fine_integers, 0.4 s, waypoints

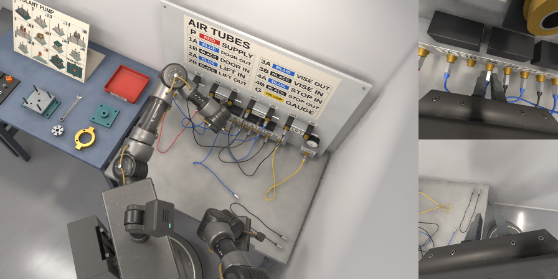R 408 -118 280, 43 -21 -88, -43 -90 0, 28. L 533 466 77, 39 39 -84, 71 -71 0, 12. Base. Camera 109 -330 1692, 18 40 -90, 94 -32 5
40778,-11779,27953,28692,-6552,7265,2791,53347,46573,7651,-26053,-10773,-7770,1240,0,0,0

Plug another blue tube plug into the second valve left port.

40763,-11820,27952,28694,-6554,7266,2791,53327,46464,7704,-26077,-10762,-7745,3030,-6,-1,2
